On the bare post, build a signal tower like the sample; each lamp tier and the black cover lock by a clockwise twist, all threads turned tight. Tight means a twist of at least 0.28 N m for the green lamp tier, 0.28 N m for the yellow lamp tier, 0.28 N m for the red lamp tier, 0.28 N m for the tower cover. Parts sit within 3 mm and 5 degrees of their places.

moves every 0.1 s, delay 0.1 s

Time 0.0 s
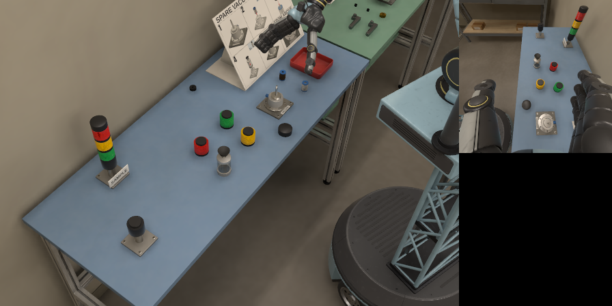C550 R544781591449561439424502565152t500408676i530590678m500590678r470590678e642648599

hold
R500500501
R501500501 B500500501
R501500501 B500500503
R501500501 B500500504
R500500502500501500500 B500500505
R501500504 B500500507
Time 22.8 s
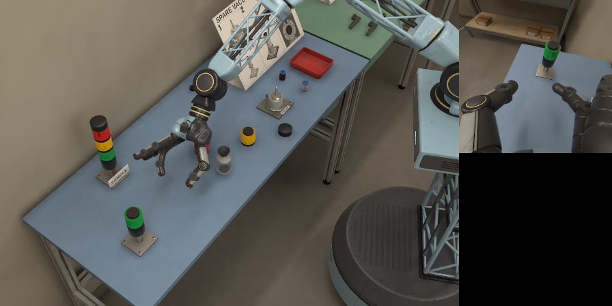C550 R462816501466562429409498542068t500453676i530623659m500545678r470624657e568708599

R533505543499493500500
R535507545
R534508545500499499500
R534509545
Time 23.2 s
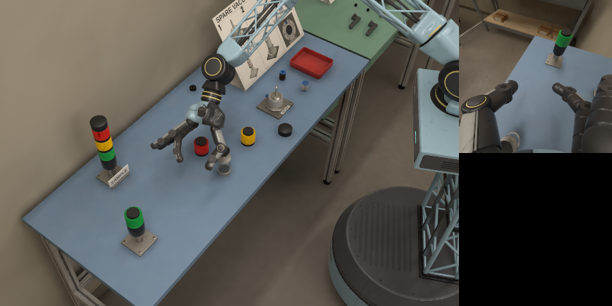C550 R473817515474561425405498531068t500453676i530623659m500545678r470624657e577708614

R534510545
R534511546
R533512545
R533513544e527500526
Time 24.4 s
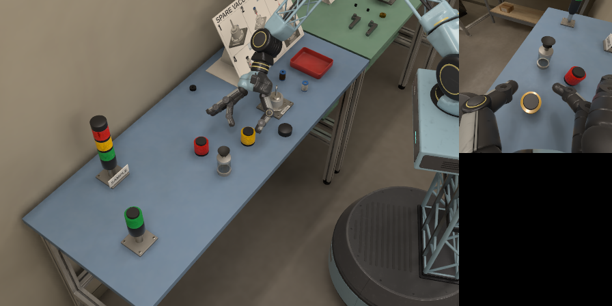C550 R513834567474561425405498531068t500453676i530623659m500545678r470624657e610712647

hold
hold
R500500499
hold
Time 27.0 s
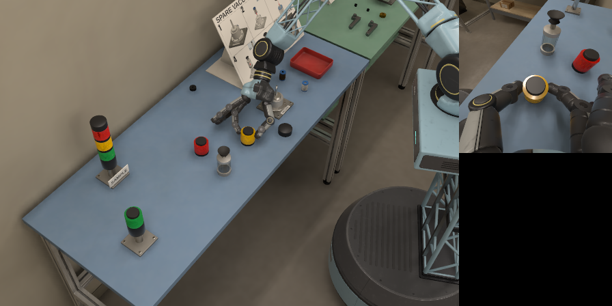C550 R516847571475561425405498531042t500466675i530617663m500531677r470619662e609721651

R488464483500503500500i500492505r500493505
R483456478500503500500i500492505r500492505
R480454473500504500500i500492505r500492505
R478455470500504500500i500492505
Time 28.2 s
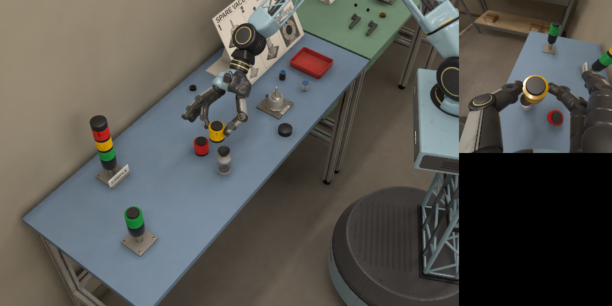C550 R488805537464562430410498544042t500466675i530597675m500532677r470597676e597693625

R465485457500504500500
R465489456500505501500
R465493456500505501500
R464496456500505501500
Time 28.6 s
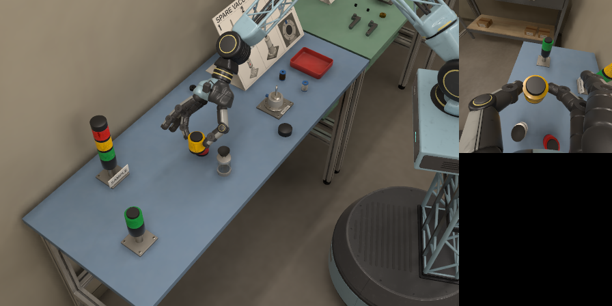C550 R474799520461562432413499549042t500466675i530595676m500532677r470595677e587691611

R464499456500505501500
R464502456500505501500
R464504456500504501500
R463506456500504501500
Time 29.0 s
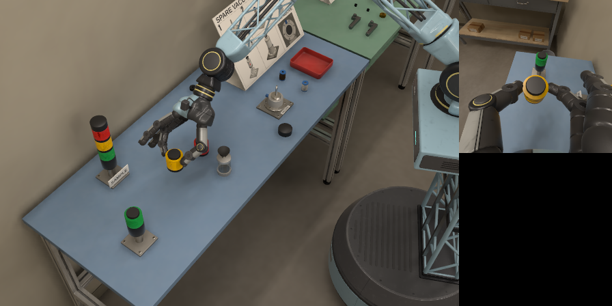C550 R459798502457562434416499554042t500466675i530595676m500532677r470595677e575694595

R463509457500505501500
R464511458500505501500
R466511459500505501500
R468512462500505500500
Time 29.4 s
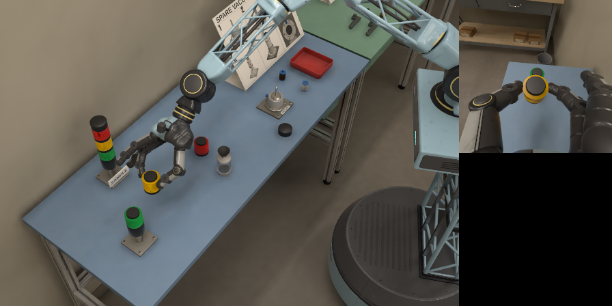C550 R444801485453561436419499558042t500466675i530595676m500532677r470595677e564701577

R474510469
R481507478501503501500
R490503490
R497501497
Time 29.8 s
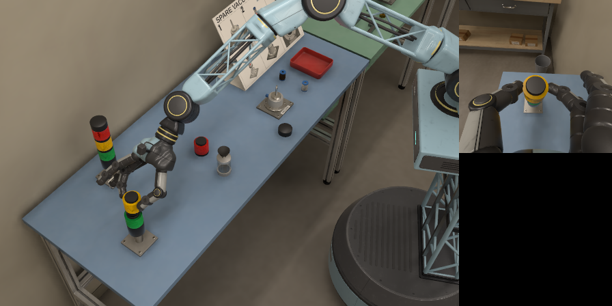C550 R433806472451562438421499562042t500466675i530595676m500532677r470595677e558707561

hold
hold
hold
R501502501
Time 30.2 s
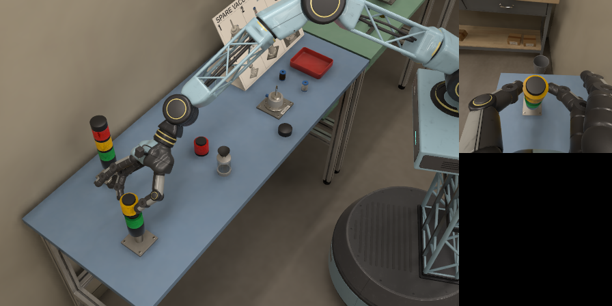C550 R432806471450562439422498563042t500466675i530595676m500532677r470595677e557708560

R501505502
R501508502
R500509501
R500508501
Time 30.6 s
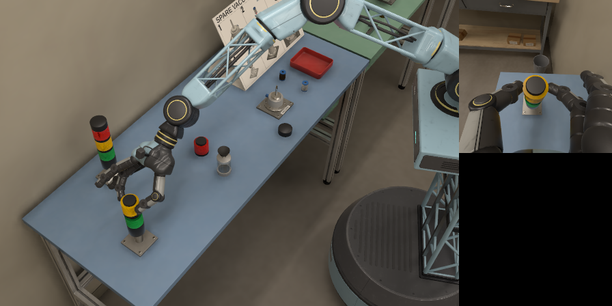C550 R432808471450562439422498563042t500466675i530595676m500532677r470595677e557709560

R500507500
R500505501
hold
hold
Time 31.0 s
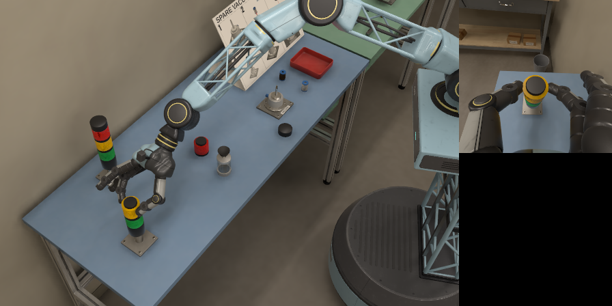C550 R432810471450561439422498563042t500466675i530595676m500531677r470595677e556711561

hold
R500502499500506500500
R501501499500513500500
R501501498500518500500
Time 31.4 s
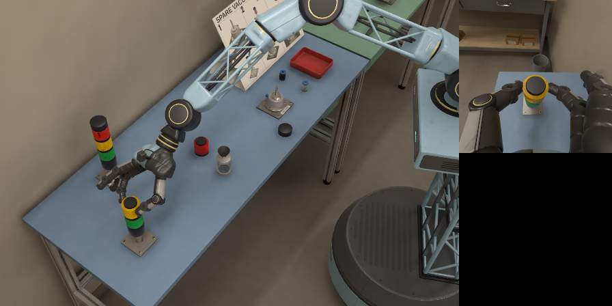C550 R432810471447561441425499566042t500466675i530595676m500531677r470595677e556710561

R501501498500520500500
R501501497501521500500
R501501497501522500500
R501501497501522500500
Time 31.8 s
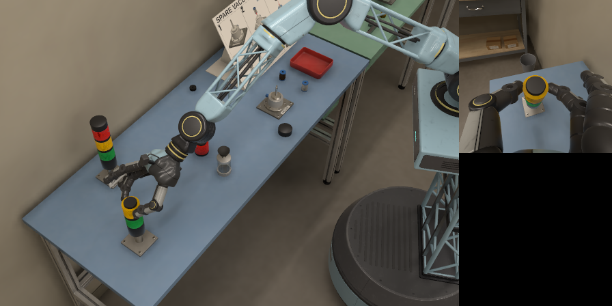C550 R432810471433561458446499584042t500466675i530595676m500532677r470595677e559703553

R501501497500522500500e511486451
R501501497500522500500
R500501497501522500500
R500501496501521500500
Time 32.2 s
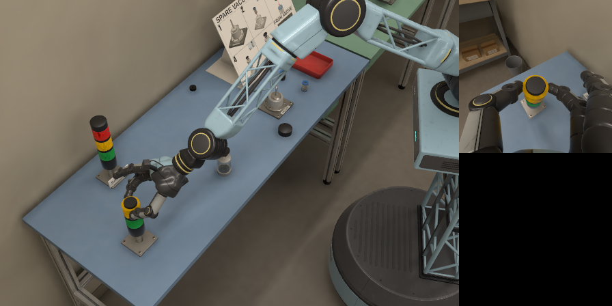C550 R433811471424561479473499596042t500466675i530595676m500531677r470595677e563697535

R500500496501521500500
R499500497500522500500
R499500496500522501500
R499500496500522501500
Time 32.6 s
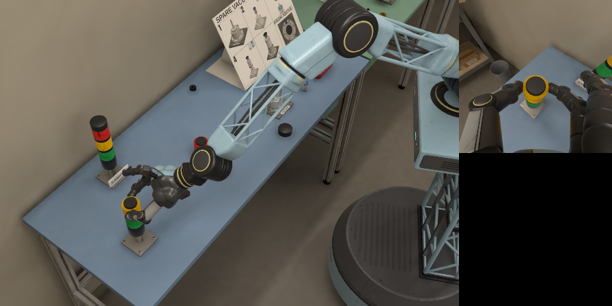C550 R433811470421562502502499600042t500466675i530595676m500532677r470595677e567697517

R499500496500522500500
R499500496500522500500
R499500497500521500500
R498500497500521500500
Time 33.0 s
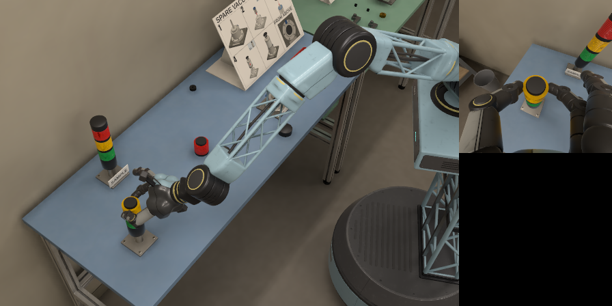C550 R433811470425561525531498595042t500466675i530595676m500532677r470595677e566705508

R498500496500521500500
R498500496500522501500
R498501497500521501500
R498501497500516501500
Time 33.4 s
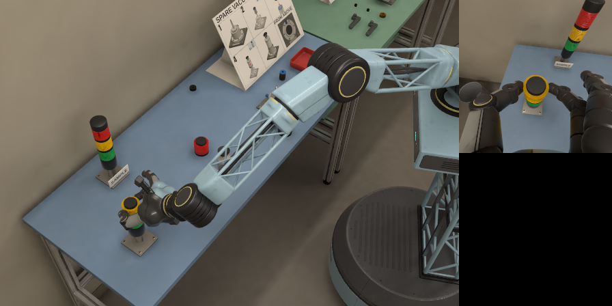C550 R433811469434562543554498584042t500467675i530595676m500532678r470595677e563718500

R499500498500511500500
hold
R500501499500503501500
hold
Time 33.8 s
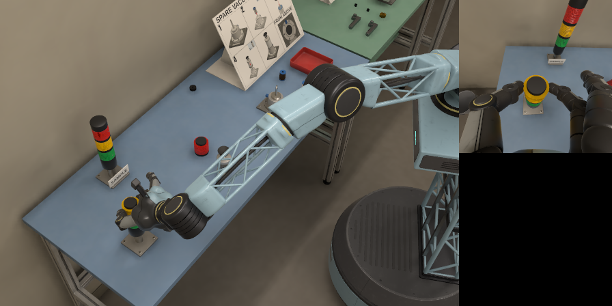C550 R432811469442562553566497575042t500467675i530595676m500533678r470595677e562729495

Rm500455480
hold
R500500500499501500500t500514496m500476493
R500500500499500500500t500501500m500500501
R500499500499499500500t500499500m500501500
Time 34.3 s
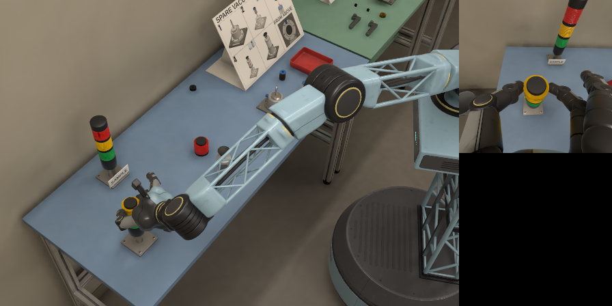C550 R432811469442561554566497575042t500467675i530595676m500533678r470595677e562729495

R500498500499499501500
R500496500499499501500t500499499m500499499
R500493501500499500500t500499500m500499500
R498489505500497500500t500495500i500502499m500503499r500502499
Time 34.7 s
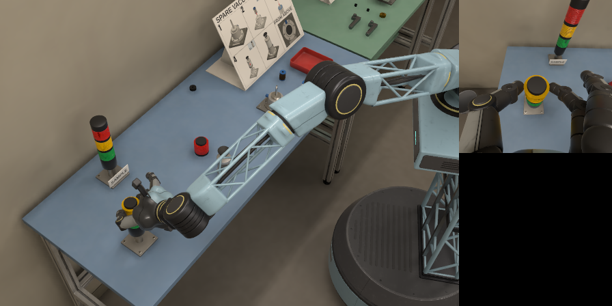C550 R432810469440561552565498576047t500465675i530595676m500536679r470595677e562727495

R493485514500493500500t500490500i500515492m500508499r500516491
R490482527500488499500t500488500i500517491m500510499r500522487
R489481540500484499500t500492501i500516490m500507500r500522486
R493483549500481499500i500516489m500503500r500515489
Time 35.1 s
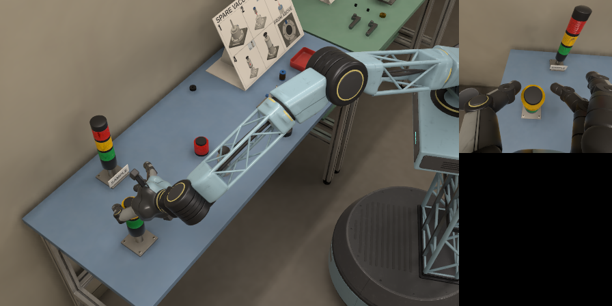C550 R430805474436561547558498582061t500457675i530606670m500542678r470608670e563718502

R499488554500480498500i500513490r500508493
R506494555499480498500i500509493r500504496
R511500555499480498500i500503497r500504496
R515505551500481498500i500503497r500505496e516464538
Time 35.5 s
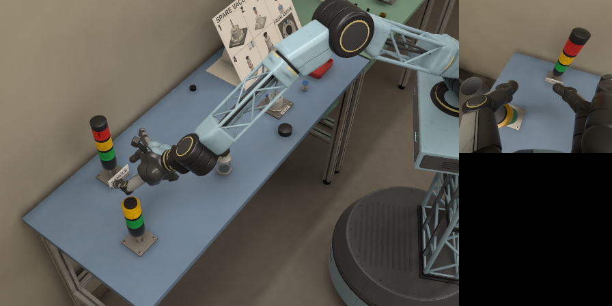C550 R429800494427562529534497594068t500453676i530622660m500545678r470620661e566697522

R516508544500483498500e514473529
R515509536500485498500r500504496e512480523
R515509533500487498500e507485528
R515510530500488498500r500501499e503490537
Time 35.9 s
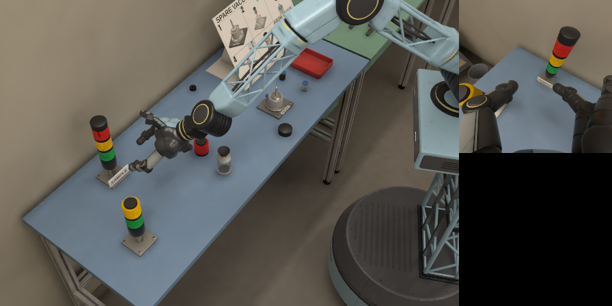C550 R435803511423563510510496599068t500453676i530625657m500545678r470624658e572685534

R514510527499489499500e501495546
R513511526499489499500e500499552
R514510525500489499500e500502556
R514510524500489499500
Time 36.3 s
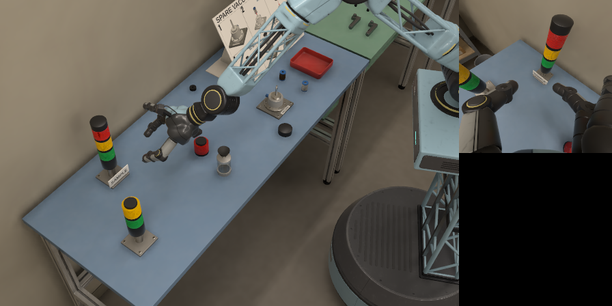C550 R441807522424565498494496600068t500453676i530625657m500545678r470625657e573682551

R514511524499489499500
R514512524499489499500
R515512525499489499500
R517514524499488499500
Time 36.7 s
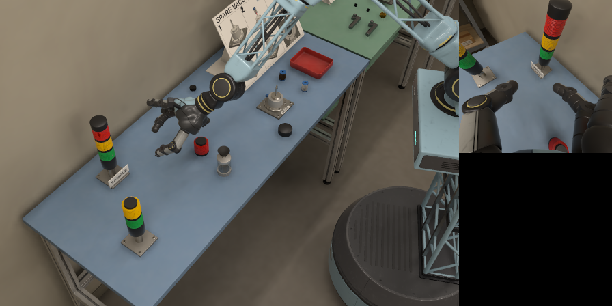C550 R447811531426566487479496598068t500453676i530625657m500545678r470625657e574684573

R517514525499487500500
R519516526499486500500
R520518528499486499500
R523520528499485499500
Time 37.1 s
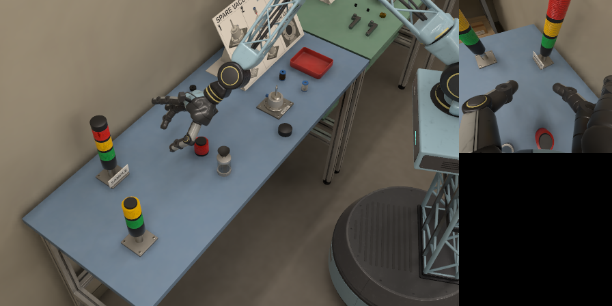C550 R455817540430566474462496593068t500453676i530625657m500545678r470625657e578691597

R525523529499483499500
R528525530499482499500
R529527529499482499500
R529528525499482499500
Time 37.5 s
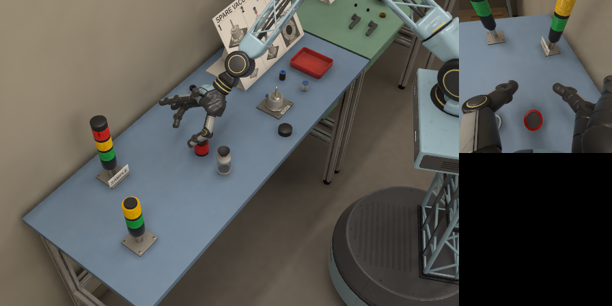C550 R465826551438568460443497582068t500453676i530625657m500545678r470625657e586704621

R523524520499485499500
R517518515499489499500
R509510507500494499500
hold
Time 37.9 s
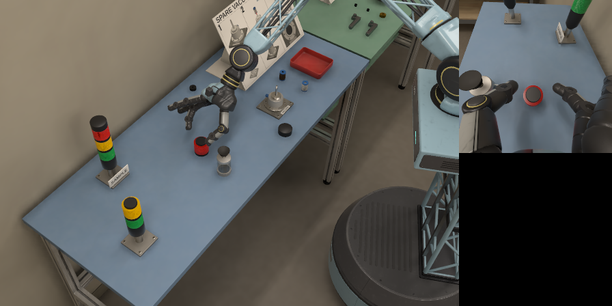C550 R476835559449568447427498568068t500453676i530625657m500545678r470625657e593717637

hold
hold
hold
R499509500t500504500m500497500
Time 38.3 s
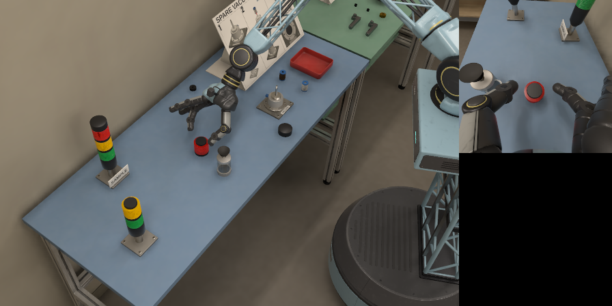C550 R477836560450568447426498567068t500453676i530625657m500545678r470625657e593718638

R499519499i500499501m500495500r500499501
R500524499t500512498i500495505m500482497r500495505
R500521499t500501500i500500501m500498500r500499500
R500515499t500499500i500501499r500501499
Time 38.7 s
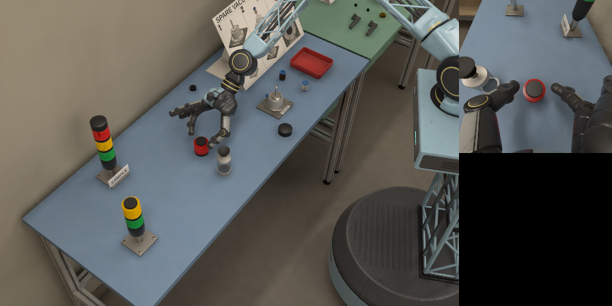C550 R476842560450568447426498567057t500458676i530624658m500538677r470624658e592723639

R500511500
R500505500i500502498
hold
R500500500
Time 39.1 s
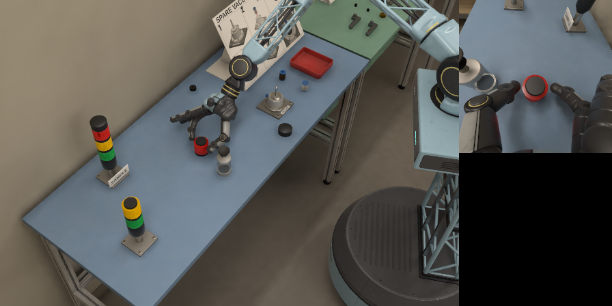C550 R476847560450568447426498567059t500458676i530622659m500540678r470625657e590727639

hold
hold
Rt500503500i500502498m500497500
Rt500507500m500493500
Rt500510500m500490500
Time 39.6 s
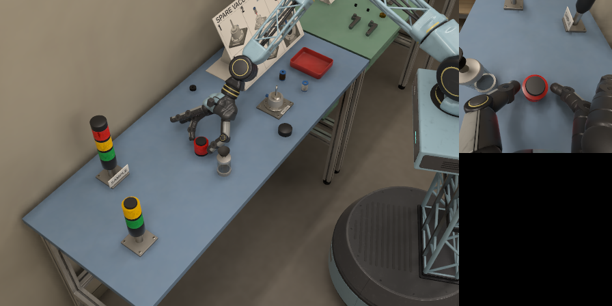C550 R476847560450568447426498567057t500458676i530622659m500539678r470625657e590727639

Rt500512500m500489500
Rt500502500m500496500
Rt500511497i500500499m500481494r500495504
Rt500521492i500497502m500465486r500493506
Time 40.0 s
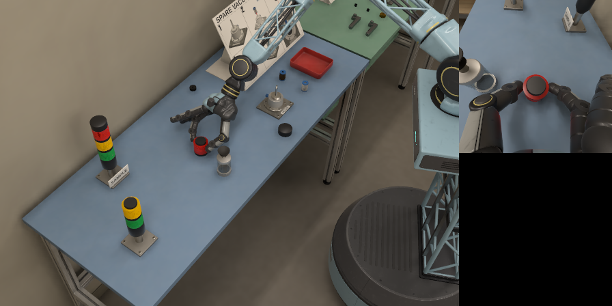C550 R476847560450568447426498567046t500464676i530621660m500534679r470625657e590727639

Rt500528489i500494505m500458481r500493506
R499493498500499500500t500527490i500494504m500459483r500492506
R497482495500498500500t500529490i500496503m500458482r500492506
R494468490500497500500i500496503r500492506
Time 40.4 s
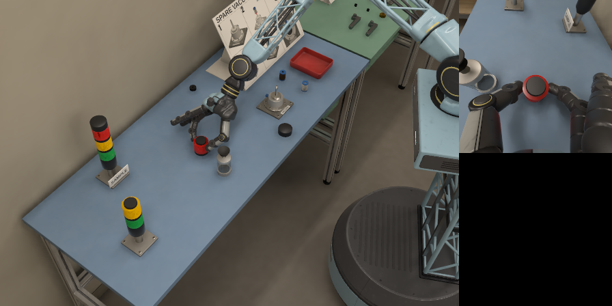C550 R476845559451568446425498566042t500466675i530612667m500532677r470615665e590727639

R491457485500495500500i500494504r500492505
R488452480500494500500i500497502r500492505
R486451475500494500500r500492505
R484454469500494500500i500498501r500492504
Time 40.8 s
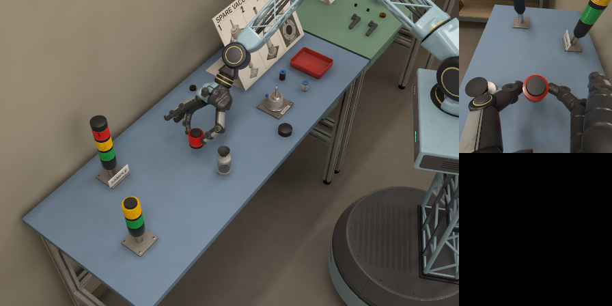C550 R472829553454568443421498561042t500466675i530608671m500532677r470605671e590716634

R483457467500494500500
R482461464500494500500
R481464461499494500500i500497502r500496502
R480467458499494501500
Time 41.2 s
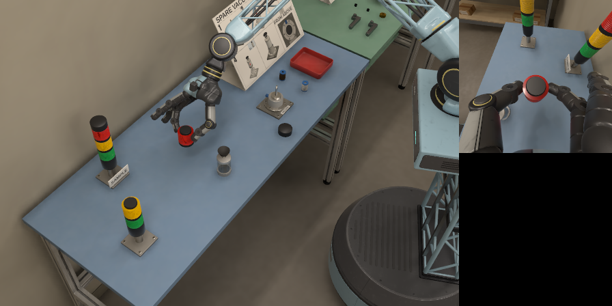C550 R465812539459568440416498555042t500466675i530605672m500532677r470598675e586707624

R479471456500495501500e481495471
R479473455500495500500i500500499
R479476453500494500500
R478479453500494501500i500499500r500499500
